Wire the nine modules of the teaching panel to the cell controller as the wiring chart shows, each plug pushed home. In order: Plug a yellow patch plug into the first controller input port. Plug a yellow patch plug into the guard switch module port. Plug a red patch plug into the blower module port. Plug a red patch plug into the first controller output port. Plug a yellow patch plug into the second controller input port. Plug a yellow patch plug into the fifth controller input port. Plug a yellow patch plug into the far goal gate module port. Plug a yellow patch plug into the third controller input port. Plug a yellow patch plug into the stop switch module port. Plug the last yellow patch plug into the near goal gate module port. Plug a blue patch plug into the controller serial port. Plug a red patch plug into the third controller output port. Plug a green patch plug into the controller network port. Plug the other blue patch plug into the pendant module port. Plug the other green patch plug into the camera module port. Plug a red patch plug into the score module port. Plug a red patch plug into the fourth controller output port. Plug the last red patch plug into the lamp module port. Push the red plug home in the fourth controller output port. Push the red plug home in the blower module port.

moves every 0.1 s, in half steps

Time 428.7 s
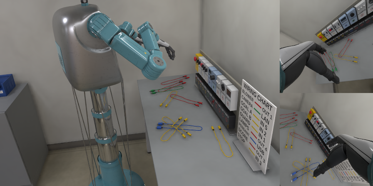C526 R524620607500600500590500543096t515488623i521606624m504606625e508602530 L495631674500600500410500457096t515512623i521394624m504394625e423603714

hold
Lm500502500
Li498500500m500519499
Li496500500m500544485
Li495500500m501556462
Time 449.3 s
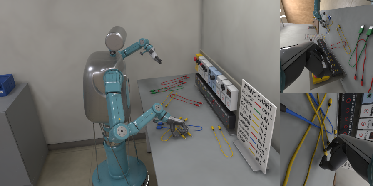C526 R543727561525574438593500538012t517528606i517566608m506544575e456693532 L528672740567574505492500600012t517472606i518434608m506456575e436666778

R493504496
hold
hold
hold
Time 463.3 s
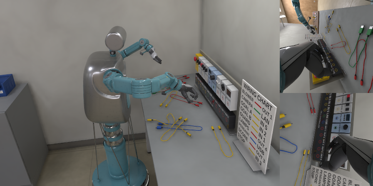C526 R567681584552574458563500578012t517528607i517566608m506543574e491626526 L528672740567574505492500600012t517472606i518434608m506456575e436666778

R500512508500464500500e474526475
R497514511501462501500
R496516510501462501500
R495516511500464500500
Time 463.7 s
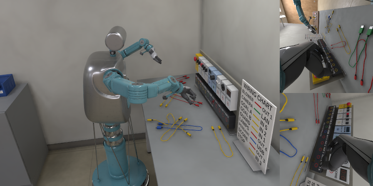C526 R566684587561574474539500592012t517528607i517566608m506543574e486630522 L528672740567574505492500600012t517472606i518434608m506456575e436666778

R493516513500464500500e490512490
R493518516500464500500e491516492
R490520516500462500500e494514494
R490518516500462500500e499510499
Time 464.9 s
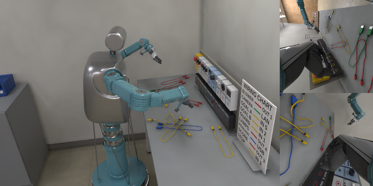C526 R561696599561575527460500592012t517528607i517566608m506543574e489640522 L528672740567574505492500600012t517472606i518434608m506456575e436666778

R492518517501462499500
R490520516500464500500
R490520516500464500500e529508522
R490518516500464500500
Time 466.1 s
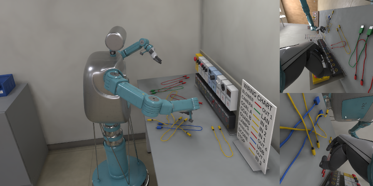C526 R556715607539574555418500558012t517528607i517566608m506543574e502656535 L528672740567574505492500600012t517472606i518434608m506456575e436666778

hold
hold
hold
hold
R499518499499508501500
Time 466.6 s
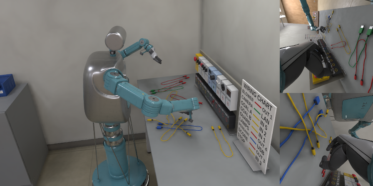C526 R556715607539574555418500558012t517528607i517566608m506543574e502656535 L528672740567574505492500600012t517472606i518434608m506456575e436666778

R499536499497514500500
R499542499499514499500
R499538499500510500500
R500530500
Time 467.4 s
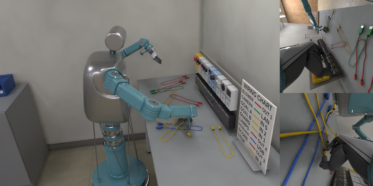C526 R557727606544575550424500565012t517528607i517566608m506543574e501662535 L528672740567574505492500600012t517472606i518434608m506456575e436666778

R510506493
R504510496
R501514499
R500510500i500499500
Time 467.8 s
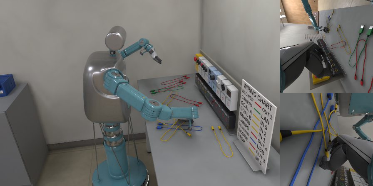C526 R559729605544575550424500565012t517528607i517566608m506543574e501663536 L528672740567574505492500600012t517472606i518434608m506456575e436666778

hold
Rt501503500i500497500e496508499
Rt501505500i501495500
hold
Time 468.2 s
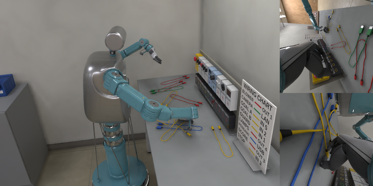C526 R559729605544574550424500565009t517530606i518564608m506543574e501664536 L528672740567574505492500600012t517472606i518434608m506456575e436666778

Ri501495500
Ri500495500
Rt500501500
Rt500502500i500496500
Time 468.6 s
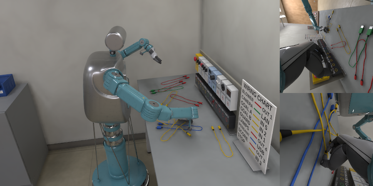C526 R559729605544574550424500565003t517533606i518559608m506543574e501664536 L528672740567574505492500600012t517472606i518434608m506456575e436666778

Rt500499500i500500501
Rt501504497i501495497m500500499
Rt502510494i502490494m500500497
Rt502515492i503486491
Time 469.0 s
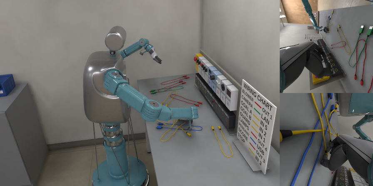C526 R559729605544574550424500565002t518534605i518558607m507543573e501664536 L528672740567574505492500600012t517472606i518434608m506456575e436666778

Rm500500497
Rt502515492i503485492m500500497
Rm500500497
Rm500500497
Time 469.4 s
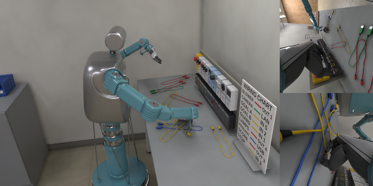C526 R559729605544574550424500565002t518534606i519558607m507543569e501664536 L528672740567574505492500600012t517472606i518434608m506456575e436666778

hold
Rm500500497
hold
Ri503485491m500500497
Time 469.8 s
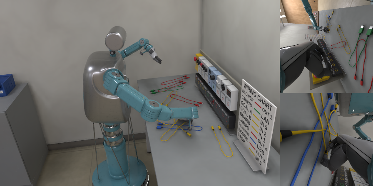C526 R559728605544574550424500565002t518534606i519558608m507543565e501664536 L528672740567574505492500600012t517472606i518434608m506456575e436666778

R500502500
R500490500
R497472497m500501499
R493446493500502500500t501512494i503489493
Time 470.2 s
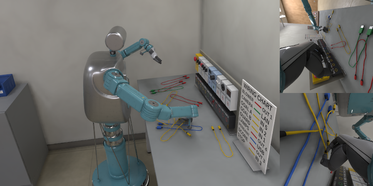C526 R558725604544575550424500566002t518534606i519557608m507544563e500663535 L528672740567574505492500600012t517472606i518434608m506456575e436666778

R484430488t500507497i501492496m500501499
R473424479500504500500t500506497i500493496m500501499
R467426474500506500500e458456454
R462428470501508501500t502507497e454456456
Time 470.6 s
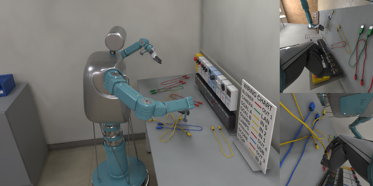C526 R552709600546575548427501569002t517534606i519557608m507545562e493655527 L528672740567574505492500600012t517472606i518434608m506456575e436666778

R461428471501508501500t502509496i502491495
R461428471500506500500t502510495i502490494
R462428470500506500500t502512494i502488493
R461430468501506501500t502513492i501487491
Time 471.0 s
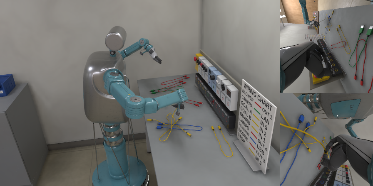C526 R544693593549575545431501573001t518535606i521557608m507545562e482647519 L528672740567574505492500600012t517472606i518434608m506456575e436666778

R462430467501506501500t502515492i501486490
R461432466500506500500
R460432464500506500500
R461434463501506501500
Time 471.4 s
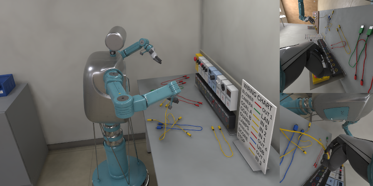C526 R535678585551574543435501576001t518535606i518557608m507545562e469642514 L528672740567574505492500600012t517472606i518434608m506456575e436666778

R461434460501506501500
R461436460500506500500
R459436459500506500500
R459436459500506500500
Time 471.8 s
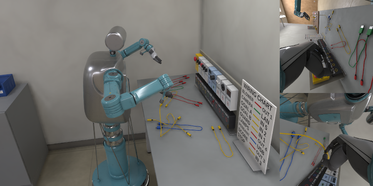C526 R527664576553574540439501579001t518535606i518557608m507545562e457639512 L528672740567574505492500600012t517472606i518434608m506456575e436666778

R461436460500506500500
R462434461501506501500
R464432463501506501500e473504499
R470426468500506500500
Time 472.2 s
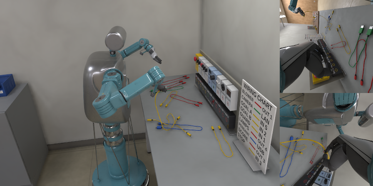C526 R519649568555574538443500582001t518535606i518557608m507545562e448638511 L528672740567574505492500600012t517472606i518434608m506456575e436666778

R475422474500508500500
R481420479499508501500
R486418486499506501500
R493416493500506500500
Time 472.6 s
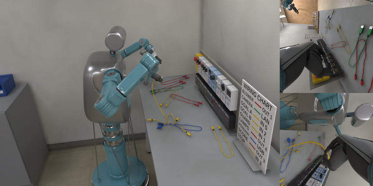C526 R515632564557575535447501585001t518535606i518557608m507545562e450638511 L528672740567574505492500600012t517472606i518434608m506456575e436666778

R498414496501506501500
R500414497501506501500
R499414499500506500500
R499414499499506499500
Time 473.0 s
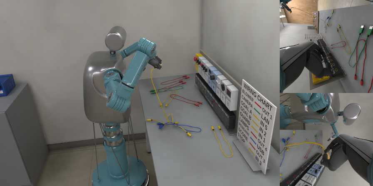C526 R514613563558575532451500587001t518535606i518557608m507545562e464634513 L528672740567574505492500600012t517472606i518434608m506456575e436666778

R499412499500506500500
R499414499500506500500e562452528
R499420499500506500500
R497434500500506500500
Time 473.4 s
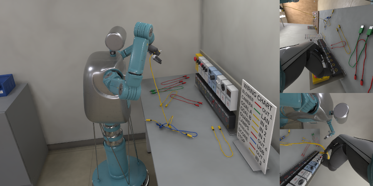C526 R514595563559575530455500589001t518535606i518557608m507545562e478624519 L528672740567574505492500600012t517472606i518434608m506456575e436666778

R499452501
R500474500
hold
hold
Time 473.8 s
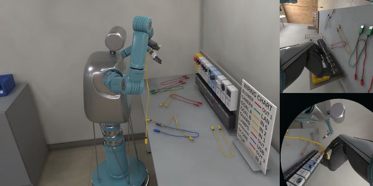C526 R514590563560575529456500590001t518535606i518557608m507545562e481619522 L528672740567574505492500600012t517472606i518434608m506456575e436666778

hold
hold
hold
hold
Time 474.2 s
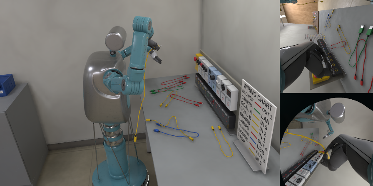C526 R514590563560575529456500590001t518535606i518557608m507545562e481619522 L528672740567574505492500600012t517472606i518434608m506456575e436666778

hold
hold
hold
hold
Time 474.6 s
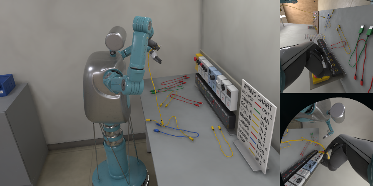C526 R514590563560575529456500590001t518535606i518557608m507545562e481619522 L528672740567574505492500600012t517472606i518434608m506456575e436666778

hold
hold
hold
hold
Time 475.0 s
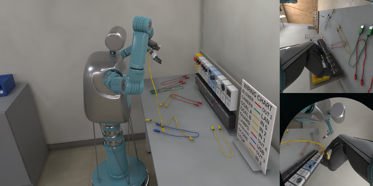C526 R514590563560575529456500590001t518535606i518557608m507545562e481619522 L528672740567574505492500600012t517472606i518434608m506456575e436666778

hold
hold
hold
hold
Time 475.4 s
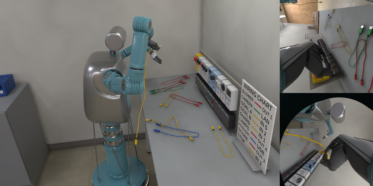C526 R514590563560575529456500590001t518535606i518557608m507545562e481619522 L528672740567574505492500600012t517472606i518434608m506456575e436666778

hold
hold
Rt501514493i503485490
hold
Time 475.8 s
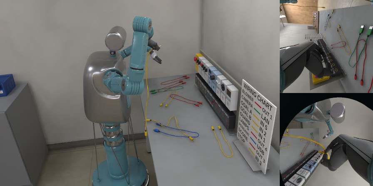C526 R514590563560575529456500590001t518535606i519557608m507545562e481619522 L528672740567574505492500600012t517472606i518434608m506456575e436666778

hold
hold
hold
hold
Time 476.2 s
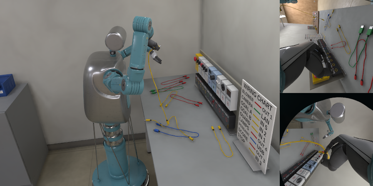C526 R514590563560575529456500590001t518535606i520557608m507545562e481619522 L528672740567574505492500600012t517472606i518434608m506456575e436666778

hold
hold
hold
hold
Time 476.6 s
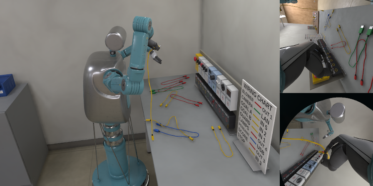C526 R514590563560575529456500590001t518535606i520557608m507545562e481619522 L528672740567574505492500600012t517472606i518434608m506456575e436666778

hold
hold
hold
hold
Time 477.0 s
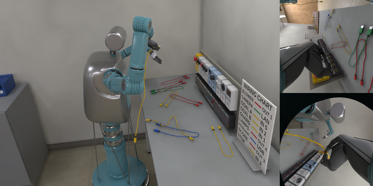C526 R514590563560575529456500590001t518535606i520557608m507545562e481619522 L528672740567574505492500600012t517472606i518434608m506456575e436666778

hold
hold
hold
hold
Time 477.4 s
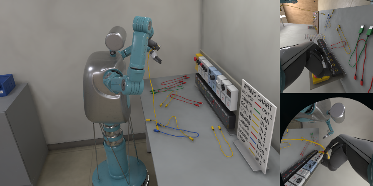C526 R514590563560575529456500590001t518535606i520557608m507545562e481619522 L528672740567574505492500600012t517472606i518434608m506456575e436666778

hold
hold
hold
hold
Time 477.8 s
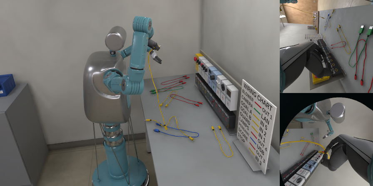C526 R514590563560575529456500590001t518535606i520557608m507545562e481619522 L528672740567574505492500600012t517472606i518434608m506456575e436666778

hold
hold
hold
hold
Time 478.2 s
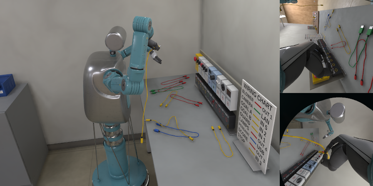C526 R514590563560575529456500590001t518535606i520557608m507545562e481619522 L528672740567574505492500600012t517472606i518434608m506456575e436666778

hold
hold
hold
hold
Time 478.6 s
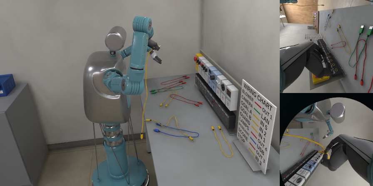C526 R514590563560575529456500590001t518535606i520557608m507545562e481619522 L528672740567574505492500600012t517472606i518434608m506456575e436666778

hold
hold
hold
hold
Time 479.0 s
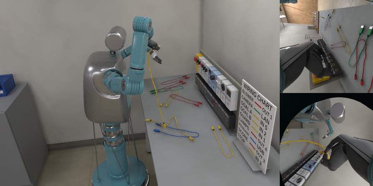C526 R514590563560575529456500590001t518535606i520557608m507545562e481619522 L528672740567574505492500600012t517472606i518434608m506456575e436666778

hold
hold
hold
hold
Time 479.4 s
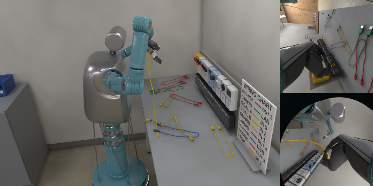C526 R514590563560575529456500590001t518535606i520557608m507545562e481619522 L528672740567574505492500600012t517472606i518434608m506456575e436666778

hold
hold
hold
hold
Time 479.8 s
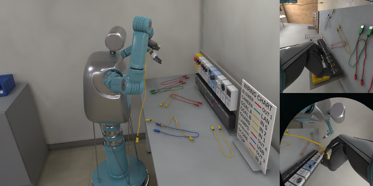C526 R514590563560575529456500590001t518535606i520557608m507545562e481619522 L528672740567574505492500600012t517472606i518434608m506456575e436666778

hold
hold
hold
hold
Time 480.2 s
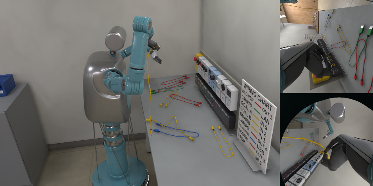C526 R514590563560575529456500590001t518535606i520557608m507545562e481619522 L528672740567574505492500600012t517472606i518434608m506456575e436666778

hold
hold
hold
hold
